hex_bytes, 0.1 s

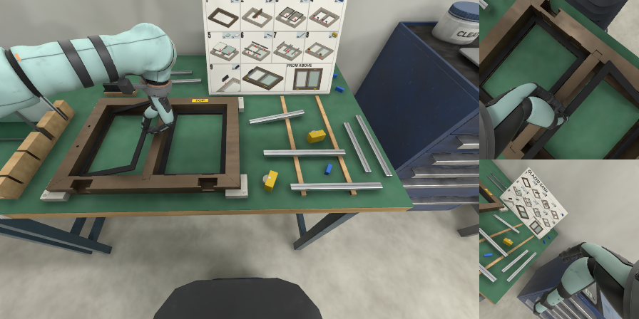R 410 81 193, 0 100 0, -3 0 100, 81, tips 13 -10 103, 18 89 104, 3 89 105. L -242 374 353, -78 62 -6, -63 -77 9, 0, tips 13 -35 104, 17 -47 106, 4 -45 107. Base. Camera 430, 0 83 56, 100 0 0

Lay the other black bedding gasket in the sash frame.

80080080080080080000080080080080080080080080080080A81E81C8547D2798FFF7F380C8008007E48017FF7E1802800800800
